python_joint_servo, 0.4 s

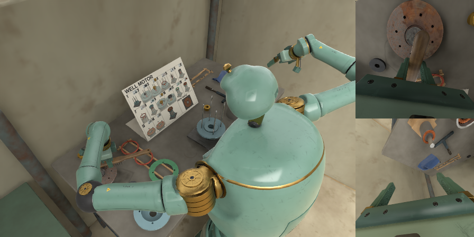R joints 77 125 -58 118 -108 70 -172, 342 -609 300, 55 -27 -79, 44 90 0, 110. L joints 83 51 -79 86 113 -105 -44, 546 324 67, 0 -1 -100, 93 -36 0, 29. Torso joints 278. Base. Camera -131 476 952, 55 -45 -70, -65 -76 -1
right.servo_j([1.337, 2.185, -1.017, 2.060, -1.891, 1.224, -3.005])
right.gripper.move(0.110)
left.servo_j([1.442, 0.886, -1.375, 1.504, 1.970, -1.836, -0.760])
left.gripper.move(0.029)
torso.move(0.278)
base.move(0.000, 0.000, 0.000)

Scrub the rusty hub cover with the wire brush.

right.servo_j([1.337, 2.184, -1.019, 2.059, -1.891, 1.223, -3.005])
left.servo_j([1.428, 0.820, -1.326, 1.380, 1.956, -1.867, -1.119])
left.gripper.move(0.001)
